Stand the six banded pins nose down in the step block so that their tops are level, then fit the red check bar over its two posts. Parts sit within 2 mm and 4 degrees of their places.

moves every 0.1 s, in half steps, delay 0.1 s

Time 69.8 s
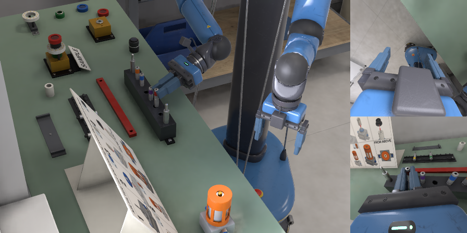C541 R489759575424530442440499580011e506726682 L568754520500600500412500548094e592719593

R498506498
R498506500
R496506501
R496506503
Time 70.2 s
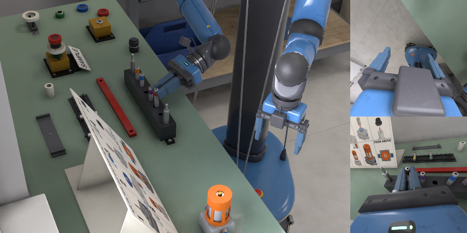C541 R489759575424530443440500580011e506726682 L568754520500600500412500548094e592719593

hold
R499504504
hold
R499506504
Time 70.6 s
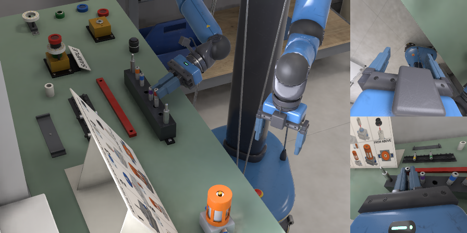C541 R489759575424530442439500580011e506726682 L568754520500600500412500548094e592719593

R501506506
R503506506
R505506503
R504506501
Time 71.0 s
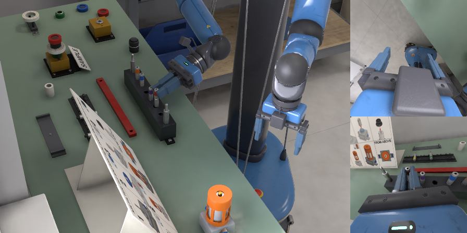C541 R489759575424529442439500580011e506726682 L568754520500600500412500548094e592719593

hold
R504506501
R506506499
R504506497
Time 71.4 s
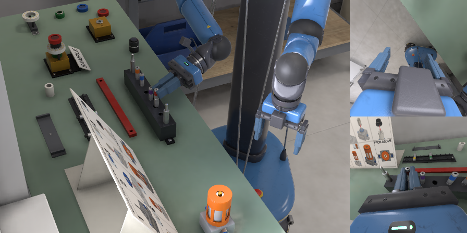C541 R490759575423529443440499580011e506726681 L568754520500600500412500548094e592719593

R503506495
hold
R499506496
hold
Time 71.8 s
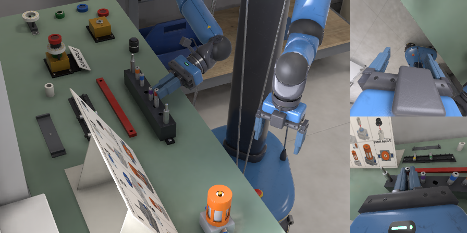C541 R490759574424530443440499580011e507726681 L568754520500600500412500548094e592719593

R498506498
R494506501
hold
R492506503
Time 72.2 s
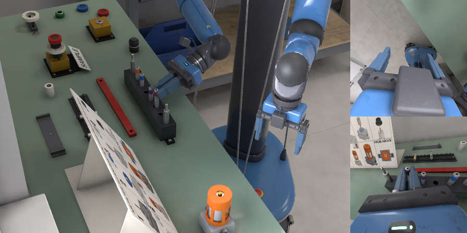C541 R489759574424530442439500580011e507726681 L569754520500600500412500548094e592719593

hold
R495504505
R499502504
R500502502
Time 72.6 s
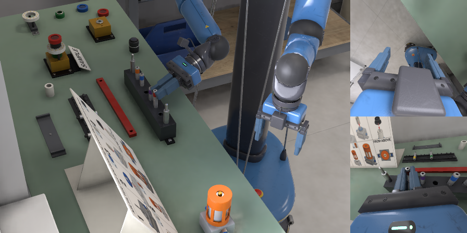C541 R489759574425531442439500579011e506726682 L568754520500600500412500548094e592719593

R500504502500500500500
R500506502500500498500
R500506500
R500506500502500498500
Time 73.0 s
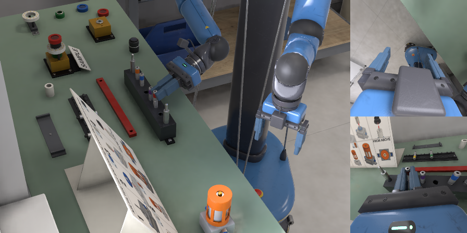C541 R489761574425531442439501579011e506726682 L568754520500600500412500548094e592719593

R500506502
R502506502
R502508500
R500510500502498498500
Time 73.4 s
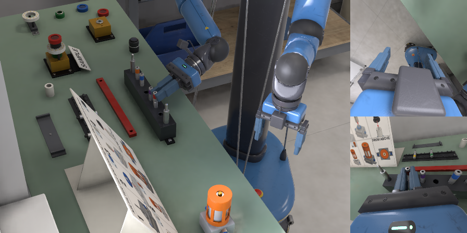C541 R489761574425531442439501579011e506726682 L568754520500600500412500548094e592719593

R500510500
R500510500502500498500
hold
R500508500502500500500
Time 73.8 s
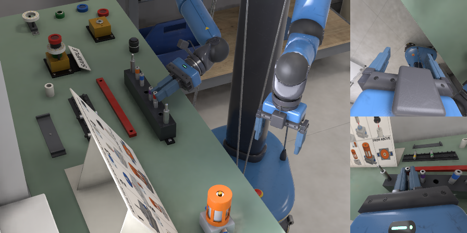C541 R489761574425531442439501579011e506726682 L568754520500600500412500548094e592719593

hold
R498506500502500500500
R500500498500500500500
hold
hold
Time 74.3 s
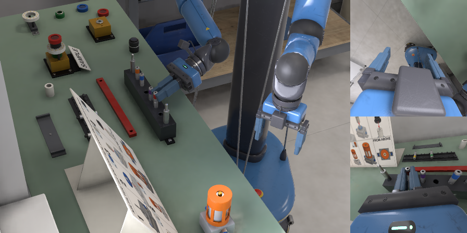C541 R489761574424530442439500579011e506726682 L568754520500600500412500548094e592719593

hold
hold
R500480500
R500462500
R505458491500498500500
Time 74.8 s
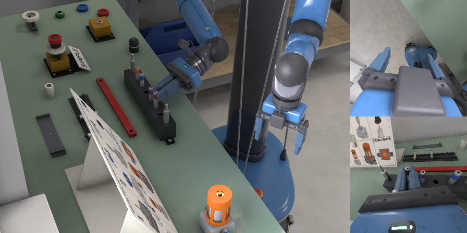C541 R489758574425530442439500579011e506726682 L568754520500600500412500548094e592719593

R510466482498496502500
R517482467497494505500
R522500458497492505500
R516516471498494502500
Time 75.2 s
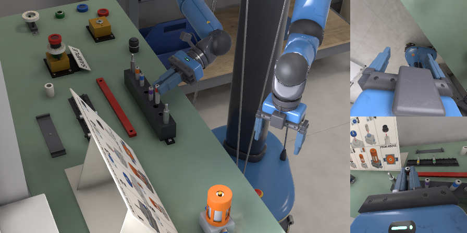C541 R492753569426528439436500577011e508726678 L568754520500600500412500548094e592719593

R506526489
R500518498500498500500
hold
R500500502
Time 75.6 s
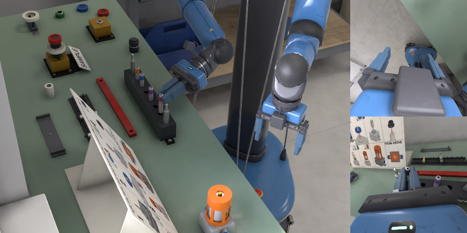C541 R493757566427527437434500576011e508726677 L568754520500600500412500548094e592719593

hold
hold
hold
R500502500
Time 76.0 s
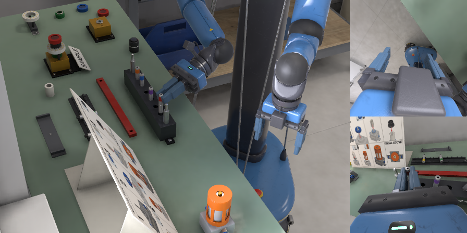C541 R493757566427527437434500576011e508726677 L568754520500600500412500548094e592719593

R500504502
R502508502
R502510502
R500510500
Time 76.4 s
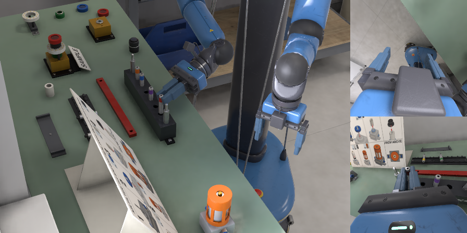C541 R493758566427527437434500576011e508726677 L568754520500600500412500548094e592719593

R500510500
R500512500
R502512500
R502510502
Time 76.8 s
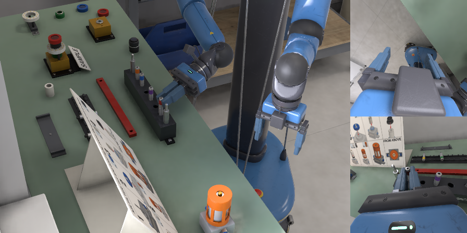C541 R493761566427527437435500576011e509726676 L568754520500600500412500548094e592719593

R502510502
R502510502
R502508502
R502506502
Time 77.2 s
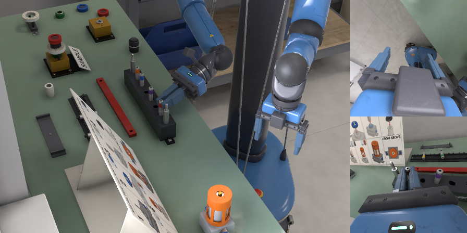C541 R493763566427527437435500576011e509726675 L568754520500600500412500548094e592719593

R502506502
R502508502
R502508502
hold
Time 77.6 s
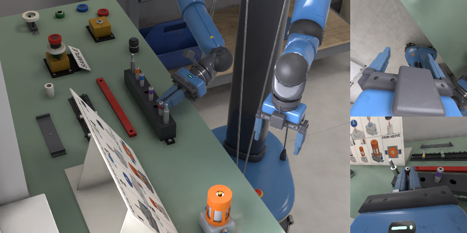C541 R493764566427526437435500576011e509726675 L568754520500600500412500548094e592719593

hold
hold
R500500498500500500500
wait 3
R500500500500500500500
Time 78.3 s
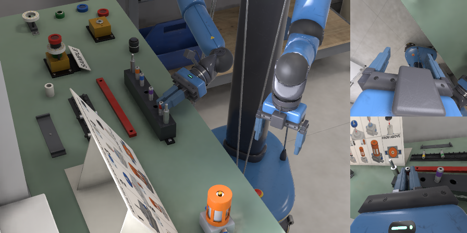C541 R493764566427526437435500576011e509726675 L568754520500600500412500548094e592719593

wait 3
R500500500500500500515
R500500500500500500507
hold
hold
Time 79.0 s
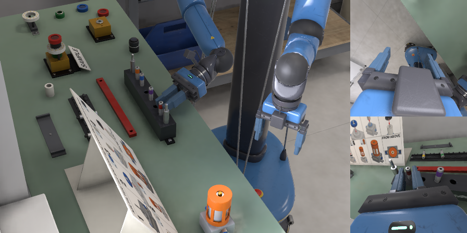C541 R493764566427526437435500576026e509726675 L568754520500600500412500548094e592719593

hold
hold
hold
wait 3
R502498502502498498500
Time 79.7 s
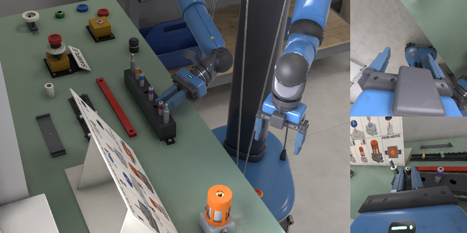C541 R493764566427526437435500576018e509726675 L568754520500600500412500548094e592719593

R502486502
R498468502
R494454501498504498500
R488448504493510495500
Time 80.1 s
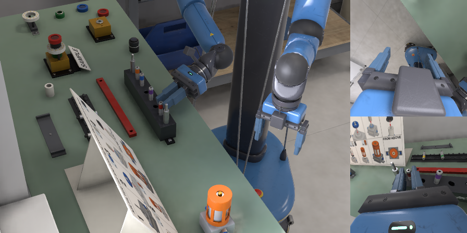C541 R493759567427527437434500576018e508726677 L568754520500600500412500548094e592719593

R475450512484522486500
R462460516474534475500
R457474510467542466500
R456488504462548461500
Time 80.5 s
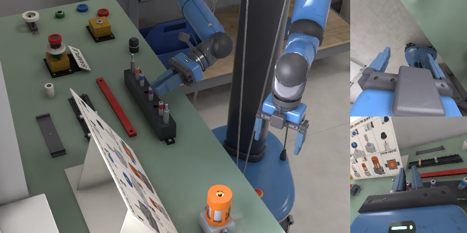C541 R487750569420529448452520585018e509726674 L568754520500600500412500548094e592719593

R460498500460550459500
R461504496458550460500
R463506493456552460500
R464508491456554462500
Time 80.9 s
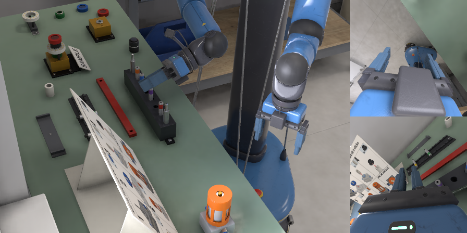C541 R479749569415540466490552585018e510725667 L568754520500600500412500548094e592719593

R466506491457554466500
R468506491457556466500
R470506488457556466500
R470508488457556468500
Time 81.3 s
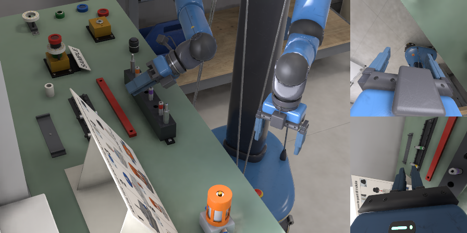C541 R471751567418555485538573556018e510723655 L568754520500600500412500548094e592719593

R470510488459558470500
R470512486459558470500
R469514484457558470500
R469516484457558468500
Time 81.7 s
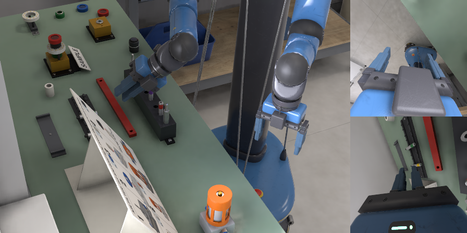C541 R464753564429570499570571507018e507719644 L568754520500600500412500548094e592719593

R469516480459558468500
R471518480461558467500
R471518480461558467500
R470520478461558467500
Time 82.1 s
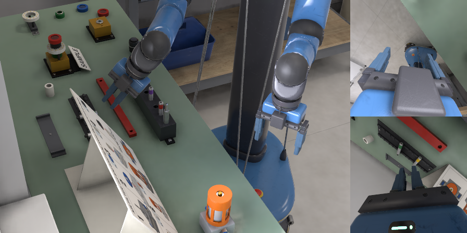C541 R458757560448586502576547454018e501716637 L568754520500600500412500548094e592719593

R472524478463558467500
R475530481467554470500
R480542487474542475500
R488550490481530481500
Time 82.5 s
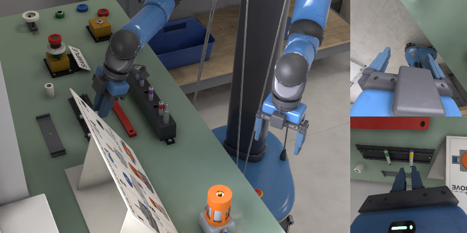C541 R451763555470595495554513417018e494713634 L568754520500600500412500548094e592719593

R497546496490516489500
R504534501
R505518503498500500500
hold
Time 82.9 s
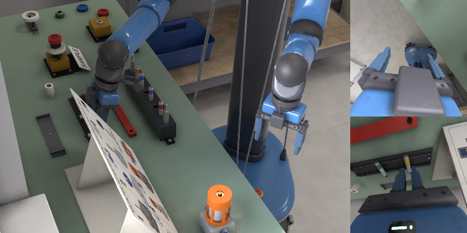C541 R450773554477597490542501409018e491713634 L568754520500600500412500548094e592719593

hold
hold
hold
R505510503
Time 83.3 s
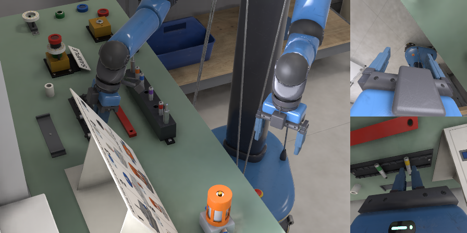C541 R450773554477597489542500409018e492713635 L568754520500600500412500548094e592719593

R509520507500502502500
R509526507
R509524505
R507520503
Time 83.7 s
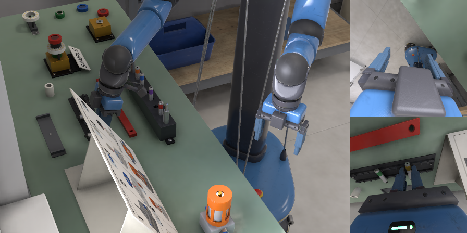C541 R452778555476597490541501409018e492714636 L568754520500600500412500548094e592719593

R504514501
hold
R502510502500500498482
hold
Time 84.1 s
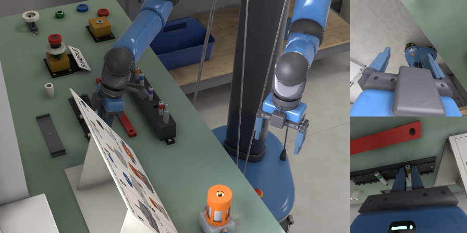C541 R452779555476596489541500409018e493714636 L568754521500600500412500548094e592719593

R502510502502500500500
hold
hold
hold
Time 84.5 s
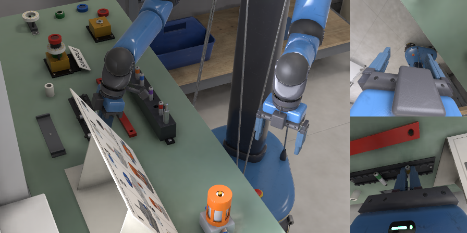C541 R453779555476596489541500409011e493714636 L569754520500600500412500548094e592719593

hold
R499510504
hold
hold
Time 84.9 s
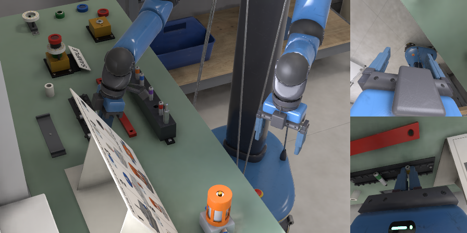C541 R453779555476596489541500409011e493714636 L568754520500600500412500548094e592719593

R499494504
R499476504502498500500
R501454506505492503500
R508442513509484509500
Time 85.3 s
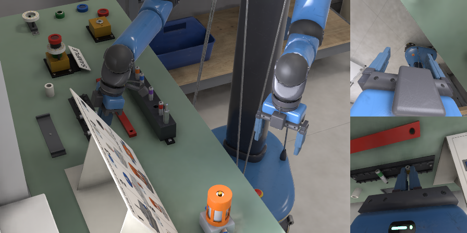C541 R453776555476597490542501409011e493715637 L568754520500600500412500548094e592719593

R513444520516474514500
R516452528521462519500
R519462534528450526500
R519470536535442529500
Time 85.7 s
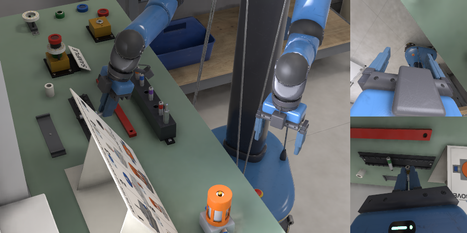C541 R456763561464593496565522427011e498717641 L568754520500600500412500548094e592719593

R520472538541440530500
R520472538543442530500
R519472536545442530500
R519472536545444530500
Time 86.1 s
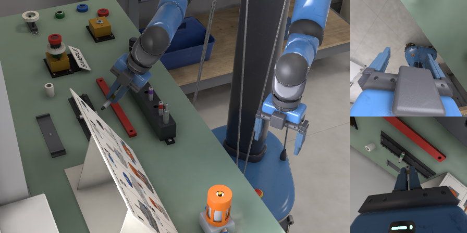C541 R460758568446584503579552467011e502719645 L568754520500600500412500548094e592719593

R519470536547444530500
R519470536549446529500
R521474535549446529500
R521476533549446529500
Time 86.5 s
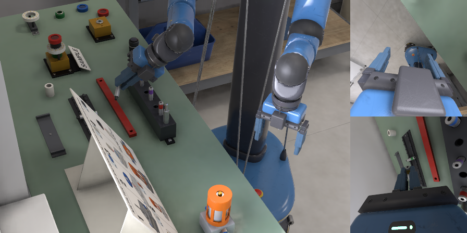C541 R465751576428569503568570522011e507722652 L568754520500600500412500548094e592719593

R521478531549446531500
R520480529549446531500
R520484527547446531500
R522488523545446532500
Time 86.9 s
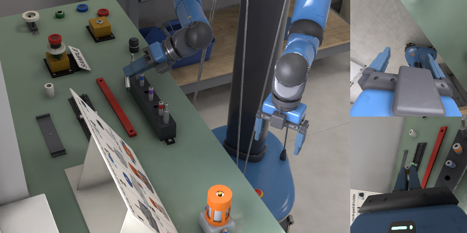C541 R469747583414551493532564570011e509725664 L568754520500600500412500548094e592719593

R523492521545446534500
R523494519545446534500
R525496519546448536500
R529500518544450536500
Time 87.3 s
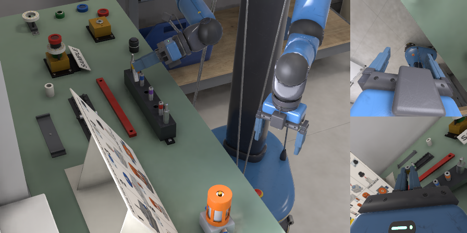C541 R475745588411535471485537592011e507726680 L568754520500600500412500548094e592719593

R531512516539452533500
R530528514532460526500
R522544511523472517500
R513554506513484508500
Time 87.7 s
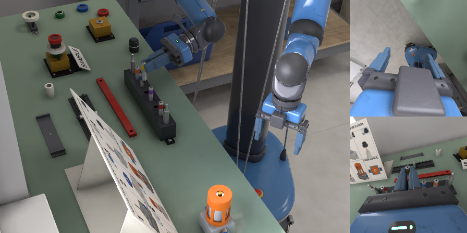C541 R482751591418526450449502586011e501724694 L568754520500600500412500548094e592719593

R505550503507492503500
R502538500
R500520500
hold
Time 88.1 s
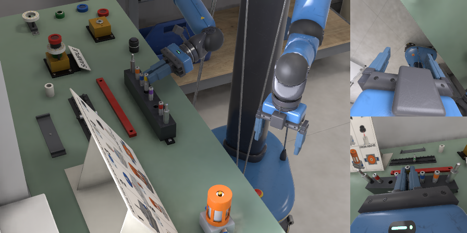C541 R482759591419526448445499584011e501724694 L568754520500600500412500548094e592719593

hold
hold
R500500500
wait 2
R500500500
R500502500
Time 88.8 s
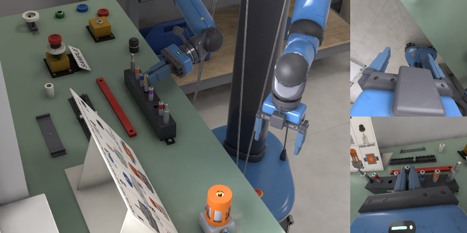C541 R482759591419527448446499584011e501724694 L568754520500600500412500548094e592719593

R500506500
R500510500500500498500
R500510500
R500510500
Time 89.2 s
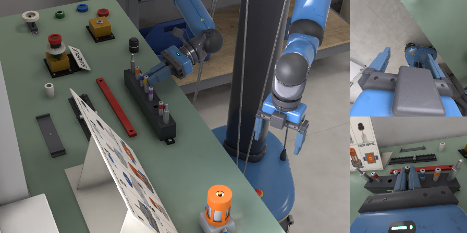C541 R482761591419527448446500584011e502724694 L568754520500600500412500548094e592719593

R500510500
R500510500
R500510500
R500510500
